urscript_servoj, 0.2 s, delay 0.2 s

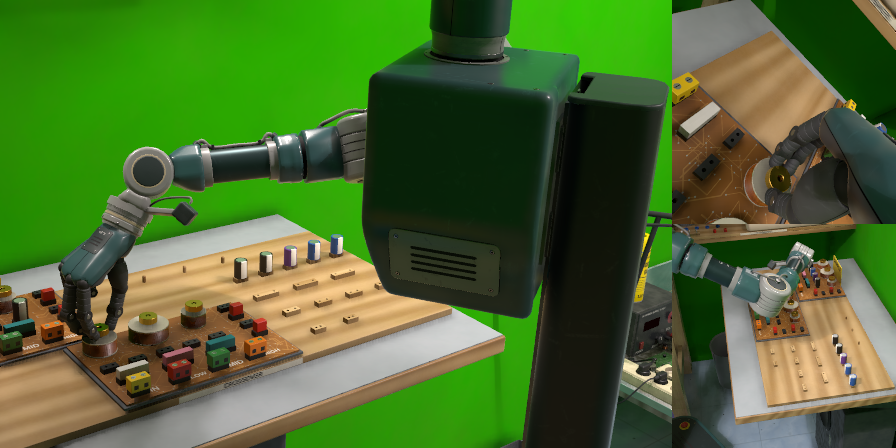R joints 50 45 -62 84 87 -57 -43, 562 -135 59, 0 -1 -100, 37 93 -1, 18, tips 14 29 124, 24 62 126, 6 63 125, -9 40 59, -21 40 53. Torso joints 786. Base. Camera -150 931 705, 31 -88 -36, -94 -35 4
servoj([0.8769, 0.7868, -1.0797, 1.4711, 1.5268, -0.9881, -0.7571])
rq_move(208)
set_thumb([0.014, 0.029, 0.124])
set_index([0.024, 0.062, 0.126])
set_middle([0.006, 0.063, 0.125])
set_ring([-0.009, 0.040, 0.059])
set_little([-0.021, 0.040, 0.053])
set_torso([0.786])
set_base([0.000, 0.000, 0.0000])

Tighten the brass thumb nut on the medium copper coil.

servoj([0.5994, 0.7410, -0.8147, 1.7529, 0.7248, -1.0465, 0.3215])
rq_move(247)
set_thumb([0.017, 0.048, 0.118])
set_index([0.022, 0.053, 0.123])
set_middle([0.006, 0.055, 0.122])
set_ring([-0.010, 0.041, 0.057])
set_little([-0.021, 0.041, 0.052])
set_base([0.000, 0.000, -0.0002])
